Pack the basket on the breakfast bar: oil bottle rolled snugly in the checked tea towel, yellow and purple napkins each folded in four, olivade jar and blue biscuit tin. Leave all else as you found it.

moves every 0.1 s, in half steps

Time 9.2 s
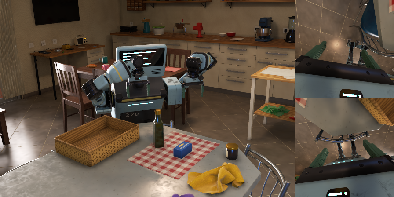C518 R482649708501600500402501478110e417631690 L568659723500600500403500477110e603616791

hold
R500496500 L500496500
R501488502e499488503 L500488500e495484506
R499476503e497476505 L501476502e492470509
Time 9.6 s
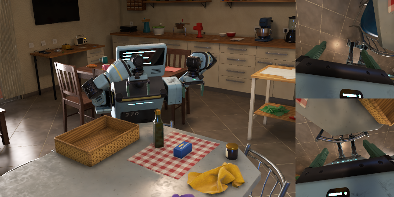C518 R482647709501600500402501478110e417630690 L568657723500600500403500477110e602615791

R499466503e498466507 L499466503e492458509
R500458500e499458509 L498458501e490452507
R500450500e499454511 L500450500e488450508
R500452500e499456511 L500452500500500500500e490454507
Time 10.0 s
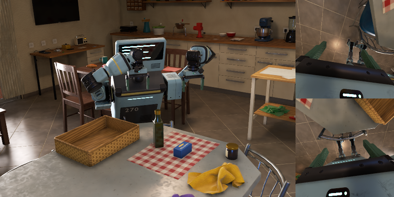C518 R482637709501600500402501478110e417621692 L568647724500600500403500477110e600605793

R500458500498500501500e499460509 L500456500e493458504
R500460500e500460506 L500460500e495460504
R500458500e498460507 L500458500e495458506
R500460500e496460508 L500462500e495456506
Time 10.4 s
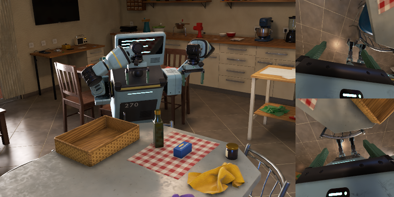C518 R482627709500600499402500478110e417612694 L568638724500600500403500477110e598596793

R500462500e496460508 L500460500e495456506
R500458500e496458508 L500456500497500499500e494456506
R500456500e498458507 L500456500e493456504
R500460500e498460507 L500460500500500500500e495456504
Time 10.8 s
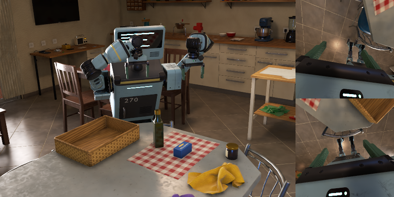C518 R482618709500600499402500478110e416603696 L568628724500600499403500477110e597586795

R500460500e498460507 L500460500e495456504
R500458500499500498500e496458508 L500460500e495456504
R501458502e499458509 L500458500e493454504
R501460502e499458509 L500458500e493454504
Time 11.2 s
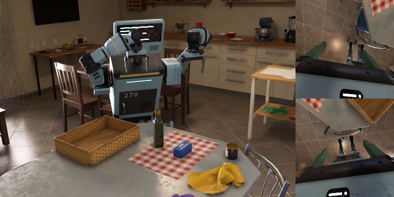C518 R482609709501600499402501478110e416594698 L568619724500600499403500477110e596576795

R500462500e500460508 L500460500e495454504
R499460498e499460509 L500460500e495454504
R499462498e499460509 L499462498e495452504
R499468498e497462509 L499468498e494452502
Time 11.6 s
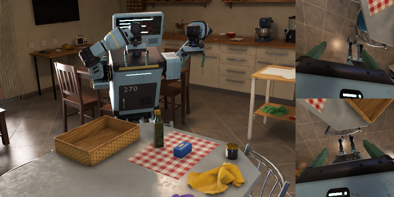C518 R482601709501600499402501478110e415585699 L568611724500600499403500477110e594566796

R501478497501500502500e496468508 L499480498e496456501
R501490497503500501500e499484503 L501492497e497474499
R501500497 L501500497503500501500
hold
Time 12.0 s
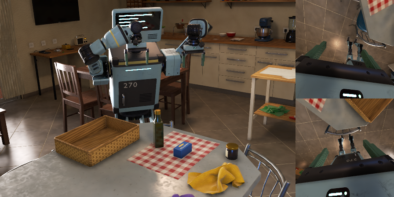C518 R482600708500600501402501478110e415582700 L568610723499600501403500477110e594560795

R500496500
hold
hold
hold
L503498501
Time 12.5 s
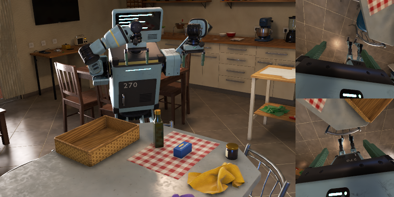C518 R482599708501600500402501478110e415581700 L568609723500600501403500477110e594560795

L507496502497498499500
L512494505496496499500
L515492508496494501500
L520490510496492501500
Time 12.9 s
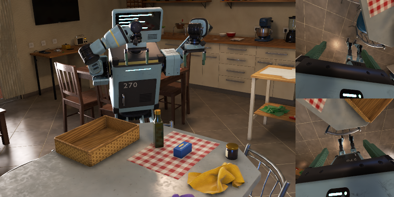C518 R482599708501600500402501478110e415581700 L570608724500600498403499475110e595561798

L525488513494490500500
L528486516492488500500e510508532
L533486517492488502500e509510537
L536486520492486502500e512514538
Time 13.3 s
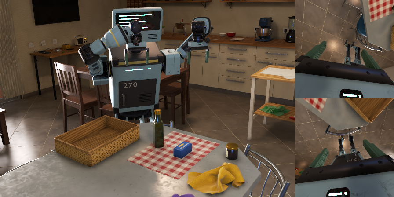C518 R482599708501600500402501478110e415581700 L576606727499600493406497467110e597563804

L538488522490484503500e517522541
L539488523489484504500e518524543
L542492527489484506500e518528543
L543492529489484506500
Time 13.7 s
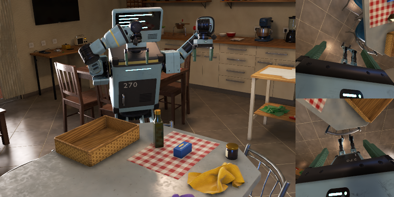C518 R482599708501600500402501478110e415581700 L585603732497599485411491456110e601569814

L541494529489484506500
L540498527490482507500
L538502526488484510500e520546538
L535506525488484510500e520548536
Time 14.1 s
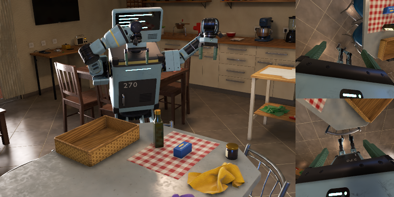C518 R482599708501600500402501478110e415581700 L594603738493597476418481447110e606578823

L532508521488486510500e520554529
L529510518489488512500
L525514513489488512500
L521514506489490512500
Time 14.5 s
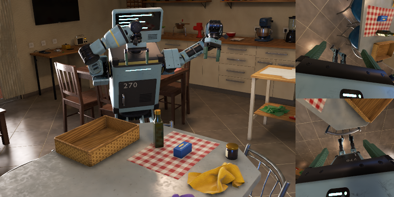C518 R482599708501600500402501478110e415581700 L600605742488593467425469441110e611592828

L515518502491492511500e523560499
L510516497491494511500e522560491
L503516489491496511500e522560483
L497514482492498509500e521556473
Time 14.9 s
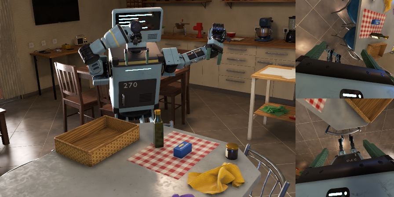C518 R482599708501600500402501478110e415581700 L602609741481589459431458440110e616605826

L491510478492500509500e519550467
L485508473492502507500e517546461
L480502469493502504500e515540453
L475498466492504502500e514534445
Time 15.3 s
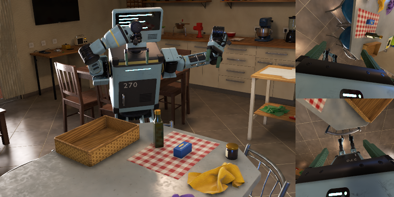C518 R482599708501600500402501478110e415581700 L599611735476586454433451444110e620615817

L470492465492506500500e511524442
Re499496503 L465488463494506500500e508514439
L461482462495506497500e506502439
L456478459494506494500e504496434
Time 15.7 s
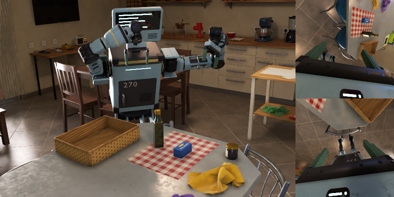C518 R482599708500600500402500478110e415581700 L591608727475584451431449449110e621619805

L454476460493508492500e500492435
L454480462494510489500e497486436
L454480460496510487500e493476439
L453486456497510484500e490470442
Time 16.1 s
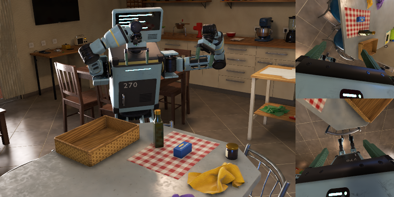C518 R482599708501600500402501478110e415581700 L581603719479584449423454456110e620615790

L452498454498512482500e486468443
L457504457500514479500e486470450
L464510459502514479500e484468455
L471514461504512480500e485470461
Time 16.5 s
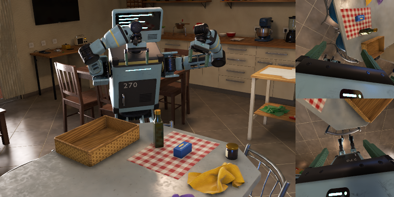C518 R482599708501600500402501478110e415581700 L572604709487587452413467464110e617608779

L474516464504512480500e485470467
L478522469505510482500e487478471
Re498500501 L481518472503510482500e486476477
L485518473503510482500e488480481
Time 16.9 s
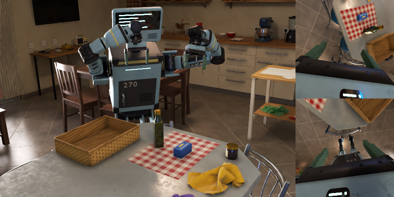C518 R482599708501600500402501478110e415581701 L567608702496589455406481470110e614602773

L488516476503508484500e488482481
L490510480504506486500e489480487
L493512483502506487500e489484487
L494512487503506489500e490486488
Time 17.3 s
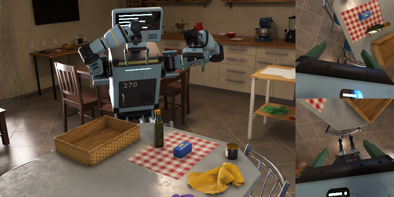C518 R482599708501600500402501478110e415581700 L565611698504591458403492475110e611599769

L494508489501504489500e491486490
L497506490501504491500e494490494
L498506494502502493500e494492494
L499504496
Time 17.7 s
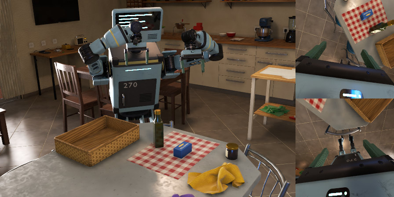C518 R482599708501600500402501478110e415581700 L564613695509591459403499478110e610596767

hold
L500500500500502500500
hold
L500500500500500500500
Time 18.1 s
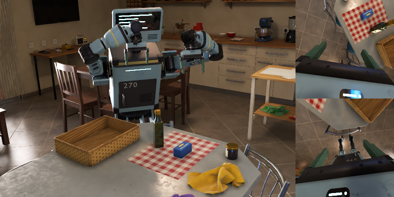C518 R482599708501600500402501478110e415581700 L564613695509591459402500478110e609596767

hold
hold
R501500502502500499500
R503502503503502497500
R506504506507504496500
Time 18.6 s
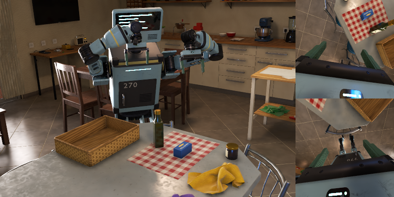C518 R483599709502600502402502479110e415581700 L564613695509591459402500478110e609596767

R510504512510506493500
R513504515513506489500
R514504519515508489500e491506497
R516504524519512488500e487504498
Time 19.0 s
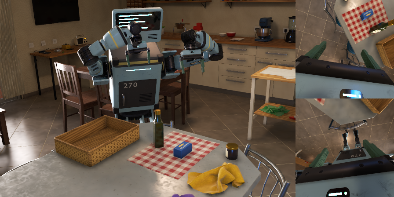C518 R486600713510599512402512485110e414583699 L564613695509591459402500478110e609596767

R519502528523514486500e486508496
R520500529529516485500e486512494 L500502500
R523496533533518485500e482512495
R525492534537520484500e483518493
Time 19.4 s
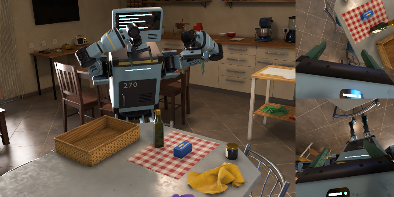C518 R490600719523592531403524502110e410585698 L564613695509591459402500478110e609596767

R526484536541522483500e483518493
R527476538545526484500e483518493
R528468535550528486500e479518494
R527460531555530489500e477524493
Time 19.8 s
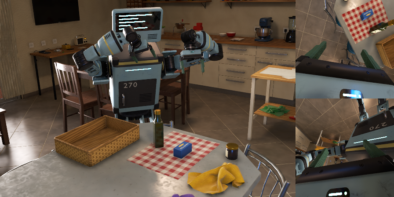C518 R496594727541573554409528530110e406589697 L564613695509591459402500478110e609596767

R527454525560532490500e479526492
R526446517565534492500e475528493
R525436507570534495500e475522495
R523430495574534496500e470524497
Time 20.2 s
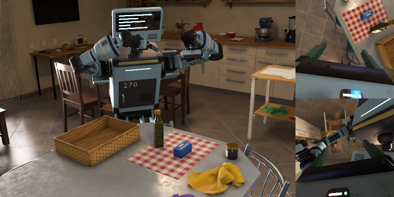C518 R502581730560539570422509562110e401594696 L564613695509591459402500478110e609596767

R523428480579536498500e474528496
R520428462585536503500e470530497
R515430447587534504500e472528498
R513436427592534505500e470532499
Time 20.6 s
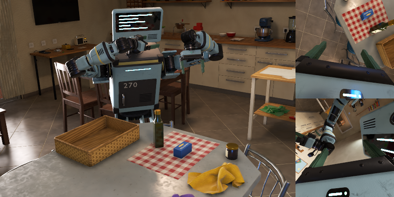C518 R506565721578496563441462571110e395600695 L564613695509591459402500478110e609596767

R508444412597532507500e467528502
R502460394599530509500e469532501
R499474383602530510500e471530503
R499486383602526510500e474524504
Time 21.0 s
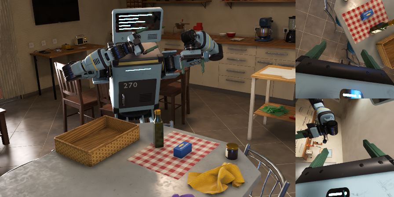C518 R506557697590466528458416534110e388606696 L564613695509591459402500478110e609596767

R502492394599522509500
R507496410599518509500
R512498425597516507500
R511508436595514508500
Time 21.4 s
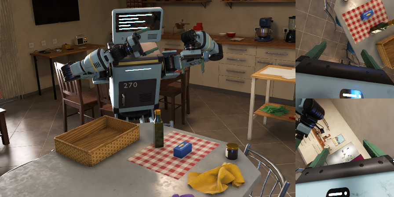C518 R508557678593465490464411471110e386606696 L564613695509591459402500478110e609596767

R509522441595516508500
R501536443592518507500e503482503
R490546442585522509500
R477552440577528511500
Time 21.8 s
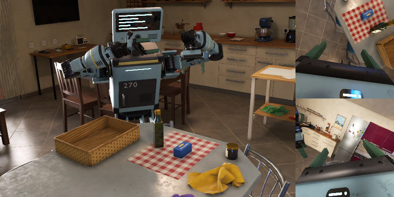C518 R507565665591488460460445426110e386602697 L564613695509591459402500478110e609596767

R466560446571532513500
R456566455567534514500
R449566466563534514500
R444568476559534515500
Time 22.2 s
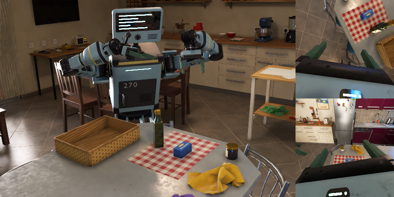C518 R497580656578522441444481419110e384598699 L564613695509591459402500478110e609596767

R441566487558534517500
R441564498553534517500e493474513
R438560509550532518500
R436556518548530519500
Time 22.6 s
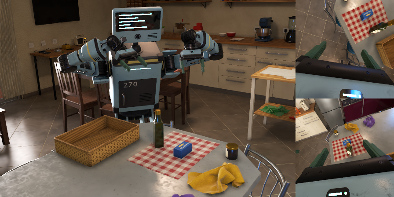C518 R484593657559554440427503432110e382594702 L564613695509591459402500478110e609595767

R436554522546530519500
R438544528541528518500
R441536531537526518500
R442530535533524519500
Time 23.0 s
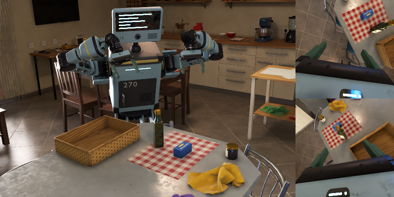C518 R470603663538578450414511451110e380592704 L564613695509591459402500478110e610596767

R444526536531524518500
R448520535526522517500
R451516532524518517500
R455512531522516516500
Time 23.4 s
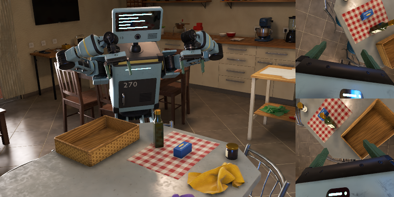C518 R459607671521590462406508466110e379589705 L564613695509591459402500478110e610595767

R461508529519514515500
R467506527516512512500
R470504524514510510500
R474502519511508509500
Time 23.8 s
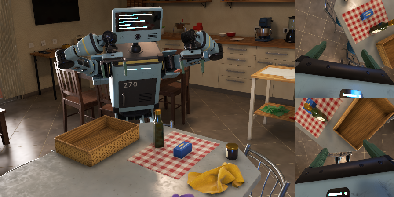C518 R452608677510595471403503475110e378588706 L564613695509591459402500478110e610595767

R481502514509506508500
R487500511506504506500
R492500507
R497500503501502502500
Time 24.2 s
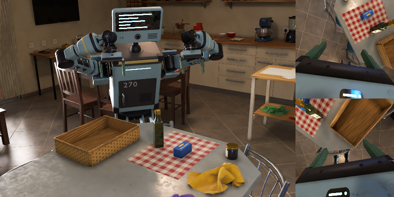C518 R449609679506597475403500478110e378588707 L564613695509591459402500478110e610595767

hold
hold
hold
B500502498
B500504495
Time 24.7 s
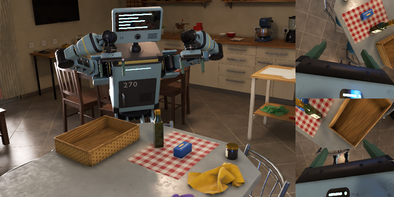C518 R449609679506597475402500479110e378587707 L563613695509591459402500479110e610595767

B500507493
B499510490
B499513487
B499516484
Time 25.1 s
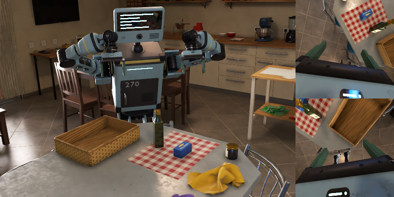C518 R450609681505597474402500482110e379588711 L565613693508591459402500482110e613595764

B499518482
B499520480
B499522477
B499525475
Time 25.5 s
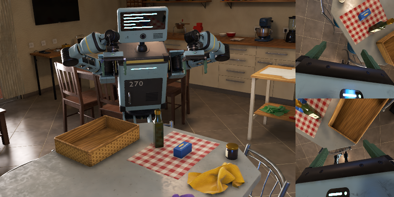C518 R451609685503597474401500488110e382588719 L566613690505591458401500488110e619595758

B499527473
B499529471
B499531468
B499533467
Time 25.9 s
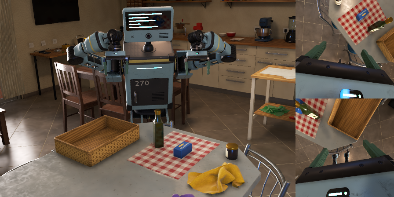C518 R453609691501597474400500498110e388588731 L569613685501591458400500497110e627595748

B499534465
B499535464
B499537463
B499538462
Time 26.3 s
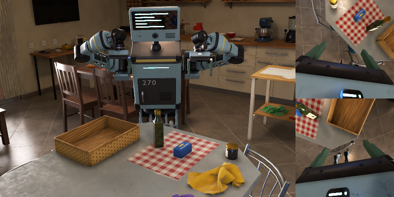C518 R457609698498597474400500509110e396588744 L571613679496591458400500508110e635595735

B499538461
B499539460
B499539460
B499540460
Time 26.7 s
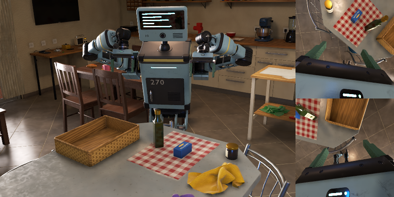C518 R461609704495597474402500521110e406588758 L572613672491591459402500520110e643595720

B499540460
B499540460
B499539460
B499539460
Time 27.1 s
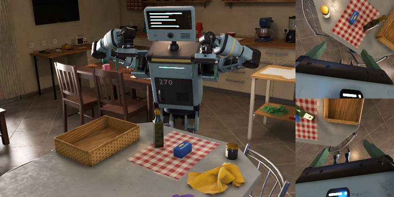C518 R467608710492597475405500532110e419588770 L573613665486591460405500532110e649595704

B499538461
B499538462
B499536463
B499535465
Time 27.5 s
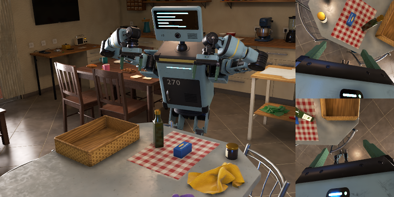C518 R473608715489597476410500543110e432588780 L573613658482591462410500543110e653595688

B499533466
B499532468
B499530469
B499528471
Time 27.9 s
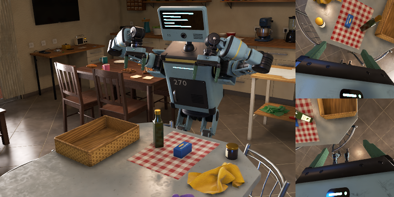C518 R478608719486597478414500552110e444588788 L572613652478591464414500551110e655595674

B499527473
B499524476
B499522478
B499520480
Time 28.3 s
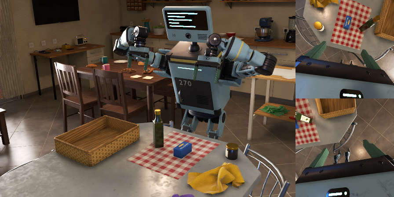C518 R482609721485597479418500558110e454588793 L571613648476591466418500558110e655595663

B499517483
B499514485
B500512488
R498500501 B500509491
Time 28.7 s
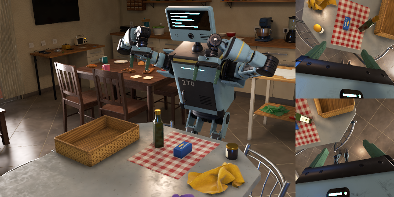C518 R485608723484597479421500561110e460587796 L570613646474591467421500561110e655595657

B500506494
B500503496
B500502498
B502504500
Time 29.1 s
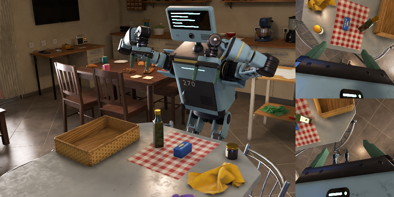C518 R485609723484597480421500562110e461587796 L570613645474591467421500562110e655595655

B505509500
B508515500
B511520500
B514524500
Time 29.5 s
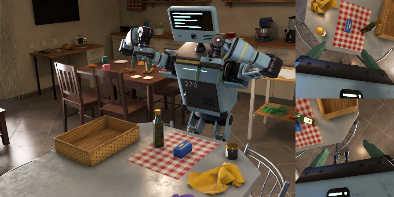C518 R488608715484597479421500562110e464587790 L573613638474591467421500562110e657595649

B516528500
B518531500
B520533500
B521535500
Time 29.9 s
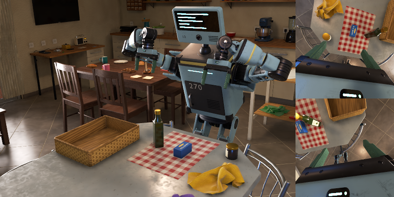C518 R494608701484597480421500562110e470587776 L579613623474591467421500562110e663595635

B521536500
B521536500
B521536500
B520535500
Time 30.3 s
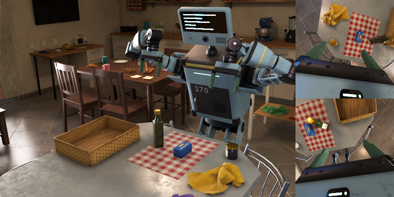C518 R501608684484597480421500562110e476587759 L586613606474591467421500562110e670595618

B518532500
B517529500
B515526500
B513522500
